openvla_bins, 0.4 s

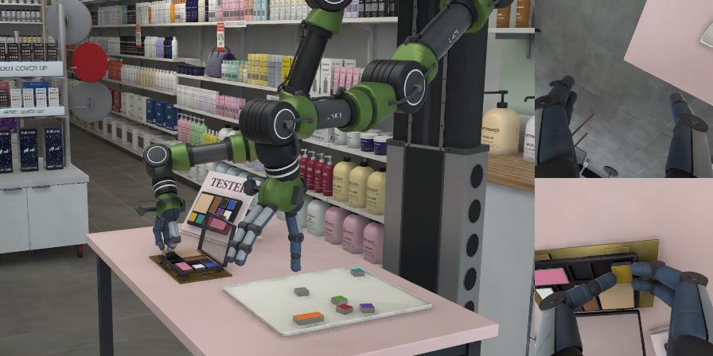R -255 188 1905, -1 98 19, -45 -18 87, 17, tips 0 -17 129, 12 16 131, -12 16 131. L 1 138 1251, -22 97 -3, 68 17 72, 126, tips 0 75 145, 12 -74 147, -12 -74 147. Base. Camera 1439, 1 -98 -19

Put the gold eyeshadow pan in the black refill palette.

128 132 129 128 128 128 4 128 128 128 128 128 128 128 128 128 128 128 128 128 128 128 255 128 128 128 128 128 128 128 128 128 128 128 128
